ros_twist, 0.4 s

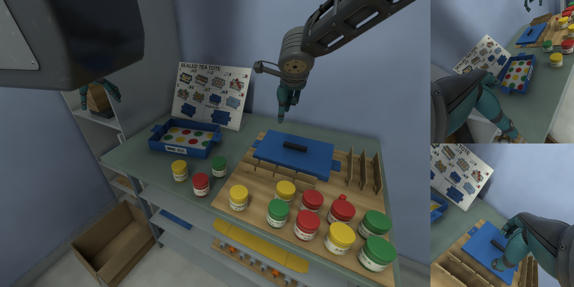R 339 -400 241, 0 0 -100, 99 -15 0, 62, tips 15 8 125, 23 85 126, 6 84 125, -10 40 66. L 303 246 244, 0 0 -100, -71 71 0, 96, tips 15 12 123, 21 -106 124, 4 -106 125, -13 -107 122. Base. Camera -242 -350 532, 77 23 -59, 26 -97 -5

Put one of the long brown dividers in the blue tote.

right_twist: {linear: {x: -0.036, y: 0.009, z: -0.175}, angular: {x: 0.01, y: 0.00, z: -0.15}}
right_gripper: {position: 0.037}
right_thumb: {thumb_x: 0.000, thumb_y: 0.025, thumb_z: 0.000}
right_index: {index_x: 0.000, index_y: -0.030, index_z: 0.000}
right_middle: {middle_x: 0.001, middle_y: -0.030, middle_z: 0.000}
right_ring: {ring_x: 0.000, ring_y: 0.000, ring_z: 0.002}
left_twist: {linear: {x: 0.000, y: 0.000, z: 0.000}, angular: {x: 0.00, y: 0.00, z: 0.00}}
left_gripper: {position: 0.096}
left_thumb: {thumb_x: 0.000, thumb_y: 0.000, thumb_z: 0.000}
left_index: {index_x: 0.000, index_y: 0.000, index_z: 0.000}
left_middle: {middle_x: 0.000, middle_y: 0.000, middle_z: 0.000}
left_ring: {ring_x: 0.000, ring_y: 0.000, ring_z: 0.000}
cmd_vel: {linear: {x: 0.000, y: 0.000}, angular: {z: 0.000}}
